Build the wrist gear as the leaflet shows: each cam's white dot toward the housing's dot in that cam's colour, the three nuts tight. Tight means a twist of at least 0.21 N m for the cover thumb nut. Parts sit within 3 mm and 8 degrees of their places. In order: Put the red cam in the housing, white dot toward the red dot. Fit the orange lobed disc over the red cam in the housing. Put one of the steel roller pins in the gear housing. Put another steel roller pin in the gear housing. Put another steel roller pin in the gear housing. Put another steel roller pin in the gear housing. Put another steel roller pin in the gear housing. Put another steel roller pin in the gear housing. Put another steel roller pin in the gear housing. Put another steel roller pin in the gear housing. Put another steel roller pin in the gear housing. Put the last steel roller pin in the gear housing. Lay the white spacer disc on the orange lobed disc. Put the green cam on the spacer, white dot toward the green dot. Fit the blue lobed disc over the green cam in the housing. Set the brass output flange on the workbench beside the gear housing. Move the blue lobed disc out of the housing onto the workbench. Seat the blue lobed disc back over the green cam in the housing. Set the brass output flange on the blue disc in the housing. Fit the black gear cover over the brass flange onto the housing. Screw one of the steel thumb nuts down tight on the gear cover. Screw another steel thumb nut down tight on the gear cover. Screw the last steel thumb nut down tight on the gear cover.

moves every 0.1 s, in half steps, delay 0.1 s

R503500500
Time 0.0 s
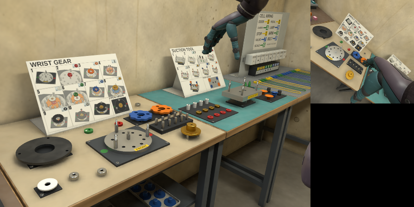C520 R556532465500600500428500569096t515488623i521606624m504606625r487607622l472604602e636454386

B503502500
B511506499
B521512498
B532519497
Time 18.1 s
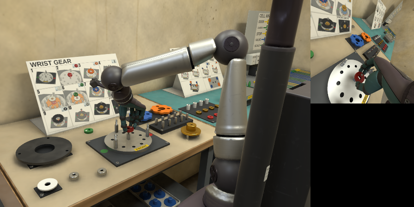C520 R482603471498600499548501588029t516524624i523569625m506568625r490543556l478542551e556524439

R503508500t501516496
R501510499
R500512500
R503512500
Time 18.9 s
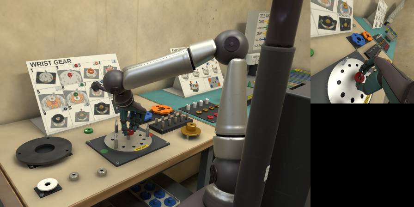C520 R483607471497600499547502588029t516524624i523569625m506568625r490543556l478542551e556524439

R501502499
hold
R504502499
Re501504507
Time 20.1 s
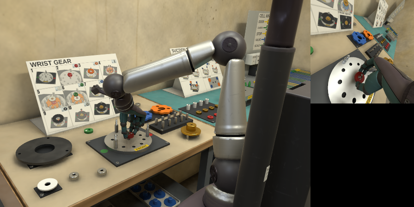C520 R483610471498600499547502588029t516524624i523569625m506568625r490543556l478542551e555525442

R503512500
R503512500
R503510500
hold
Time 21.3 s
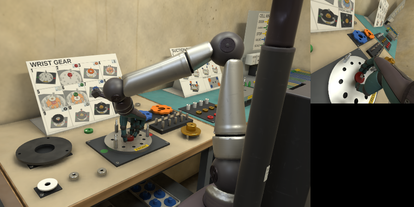C520 R483613471497600499547502588036t515521624i523571625m506572625r490543556l478542551e554525443

Rt500497500i500509500r500499504l501498506
Rm500501501r500498506l501499503
Rm500501501r500498505l500500502
R501498499r500499504l500500502
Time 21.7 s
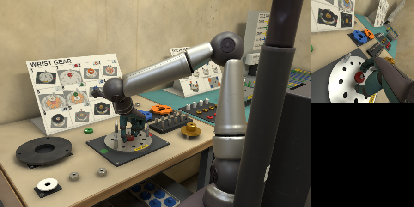C520 R483613471498600499547502588046t515517624i523580625m506576625r490541562l478540555e554525443

R501486499i500498500
R503470500i500497500r500500502
R506446509i500497500m500501500l501500502e517490478
R511432523i500498500e524488473
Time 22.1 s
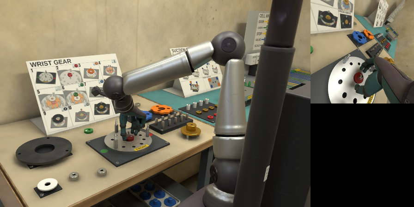C520 R483610471498600499547502588046t515517624i523578625m506577625r490540565l478540557e555525442

R522438551501498499500e530490479
R536460582l500500501e530496490
R546482609501496499500e530502507
R550494622e530506519
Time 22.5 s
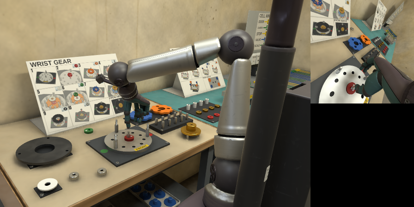C520 R486601480498600499546501589046t515516624i523577625m506577625r490540566l479540559e559523438

R553498625500496500500e527510527
R551500623501496499500e525514534
R551498623e524518538
R551500623501496499500e524522544
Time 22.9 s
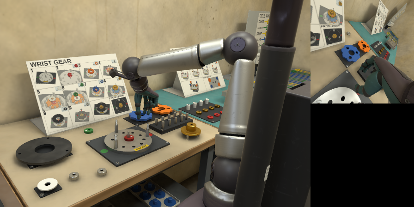C520 R494601501499600499544501590046t515516624i523577625m506577625r490540566l478540559e564525442

R551498623503496500500e522524545
R554500624503496500500e522528548
R551498623503496500500e519530551
R551500623501496499500e516534554
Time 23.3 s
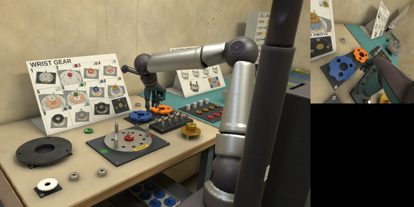C520 R503601522499600500542501591046t515516624i523577625m506577625r490540566l478540559e568529450

R551500623e515536555
R553500622501496499500e512540555
R548504618e509542555
R546510609503496500500e508544554
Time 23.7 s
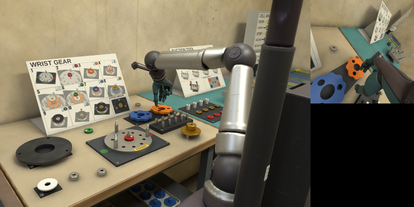C520 R511601542500600500540500592046t515516624i523577625m506577625r490540566l478540559e570535460

R536528585
R525546557503498500500
R514544528
R506528511
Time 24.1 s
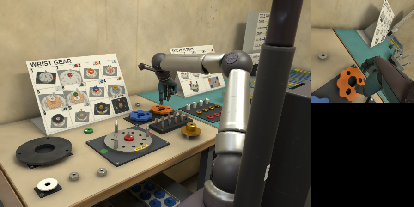C520 R516606556500600500539500592046t515516624i523577625m506577625r490540566l478540559e571542468

hold
hold
hold
hold
hold
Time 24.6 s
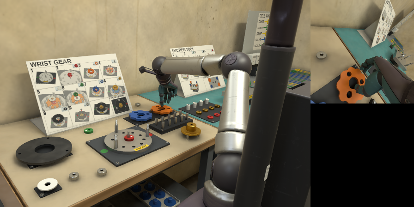C520 R517609557500600501539499592046t515516624i523577625m506577625r490540566l478540559e571543469

hold
R500498497
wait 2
R496498499t500491500i500509500m500509500
R492500500t500483500i500517500m500517500
R493502501
R496504501
R499508499
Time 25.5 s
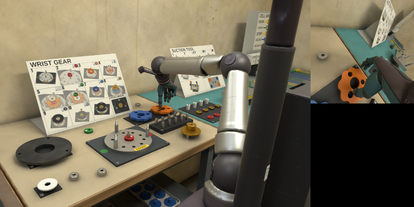C520 R516609558500600501539499592074t515503624i524592625m506592626r490540566l478540559e571543469

R499514499
R500522497
R501524499
R501522499
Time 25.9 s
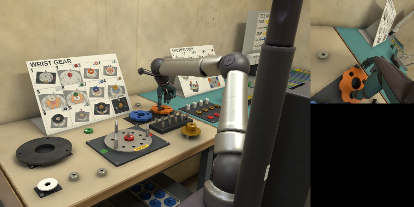C520 R515611558500600501539499592080t515499624i524594625m506594625r490540566l478540559e570544470

R501516499e503510509
R500510497
hold
hold
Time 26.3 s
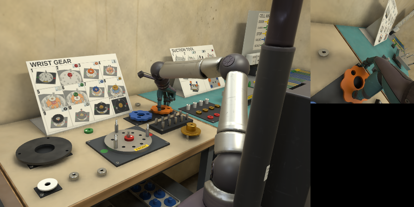C520 R515614558500600501539499592080t515499624i524594625m506594625r490540566l478540559e571545471

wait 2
Rt500507500i500494500m500495500
R501500499
Ri500494500m500495500
R503500500501500499500t500501500i500499500m500495500
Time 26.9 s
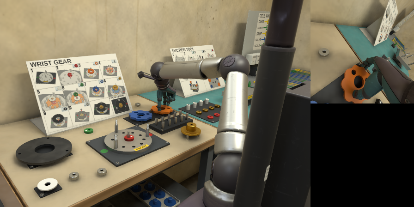C520 R515615558500600501539499592074t515501624i524590625m506590625r490540566l478540559e571545471

Rm500495500
R501500499t500508501i500496501m500499500
Rt500518500i500491500m500496499r500500498l501500498
Rt500527499i499487500m500491499r500500497
Rt501529499i499487500m500490499l501500497
Ri499487500m500490499r500500497
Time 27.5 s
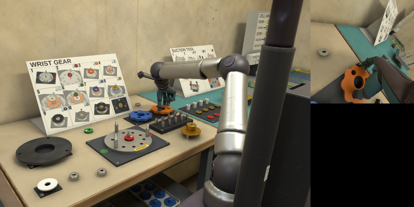C520 R515614557500600501539499592071t515502624i524589625m506587625r490540564l479540557e571545471

Ri499486500m500490499r500500497l501500498
R501490499501498499500t501528498l500500498
R501472499501496499500r500500497l500500498
R499446496501492499500
R496418487501488501500t502527498r500501497l500501498
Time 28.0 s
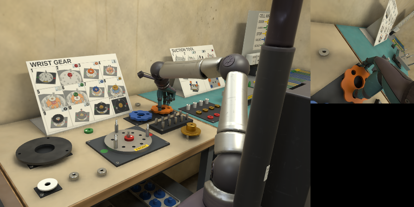C520 R515613558501600501538499593070t514503624i525589625m506588625r490540561l479540555e571545471

R488412465500482500500e514468463
R475424432500480500500e519460451
R463448405500478500500t503527498i498485499m500489498r500501498l500501498e519456442
R454472385500476500500e515454435
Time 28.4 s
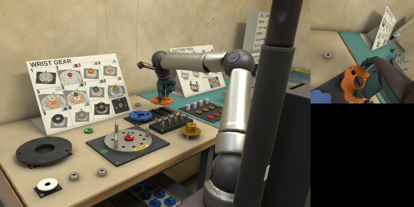C520 R514601553501600501530499595070t514503624i525589625m506588625r490541558l478541553e573539465

R452488377500476500500e512454432
R450496372499476501500e508458431
R452498371499478501500i498485500r500502499e503460432
R450500372497478500500e501464432
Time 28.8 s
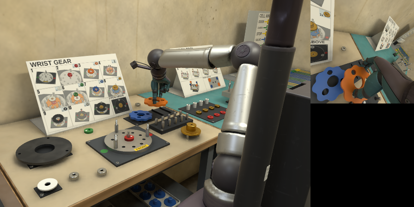C520 R506597534500600502516498599070t515503624i524589625m506587625r490542556l478542551e575532454

R450500372499476499500e498466432
R450500372499476499500e495470432
R450498372500476500500e495472432
R452498371499478501500e494476433
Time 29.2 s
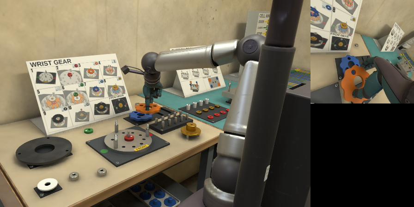C520 R497598513501600501503499600070t515503624i524589625m506587625r490543556l478542551e574526442

R453498372499478501500e493478436
R452500374497476500500e495482443
R454502379499478499500e496488456
R457506388499478499500
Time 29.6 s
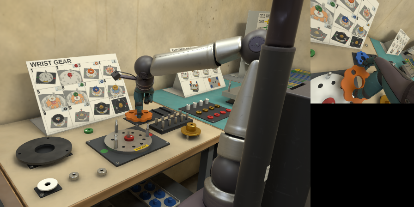C520 R489597491500600501490499599070t515503624i524589625m506587625r490543556l478542551e573522431

R467516412500484500500
R481532443499488501500
R492536472
R497526489
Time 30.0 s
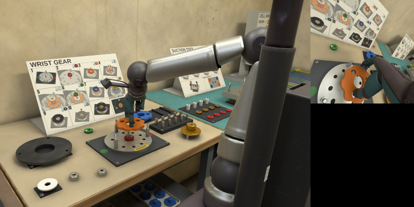C520 R482600476500600502480498598070t515503624i524589625m506587625r490543556l478542551e572521426

hold
R501502499
hold
hold
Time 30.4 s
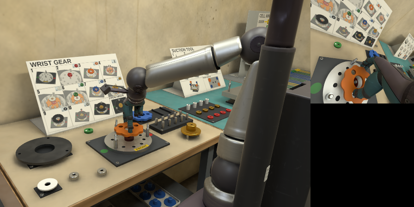C520 R482603474500600501479499598070t515503624i524589625m506587625r490543556l478542551e571520425

hold
hold
R503500503
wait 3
Rt501526498i497485499m501490499
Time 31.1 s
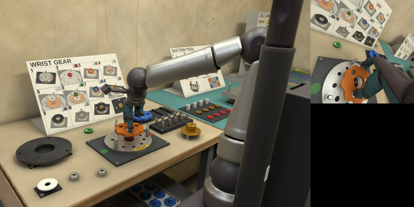C520 R482604475500600501479499598070t515503624i524589625m506587625r490543556l478542551e571520426

hold
hold
R503512500499500501500
R501526501497502503500
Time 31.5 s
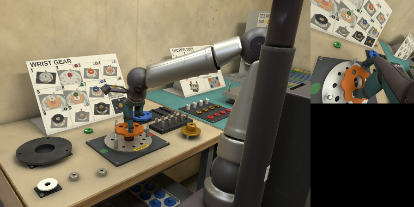C520 R482604475500600501479499598070t515503624i523589625m506587625r490543556l478542551e571520426

R501534501
R500532500
R501520499499500501500
hold
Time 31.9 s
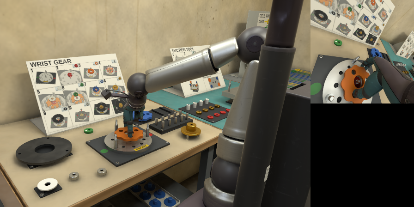C520 R482609475499600500479500598070t515503624i523589625m506587625r490543556l478542551e568520425

R503502500
hold
hold
Rt500526498
R501500501
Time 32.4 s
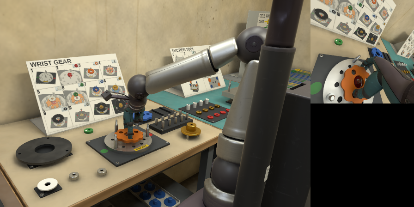C520 R482610475499600499479501598070t515503624i523589625m506587625r490543556l478542551e568520426

R501502501501500499500
R501504501503498497500
R500504500
R501504501
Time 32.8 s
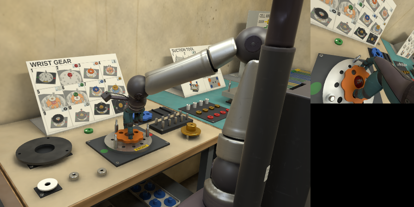C520 R482610475499600500479500598070t514503624i523589625m506588625r490543556l478542551e568520426

R503502500
hold
R503500497
R500502497
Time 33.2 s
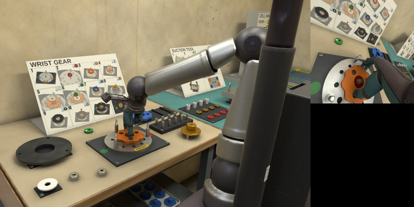C520 R482611475500600500478500598070t514503624i523589625m506588625r490543556l478542551e567520426

hold
R500504500
R501506501
R503508500
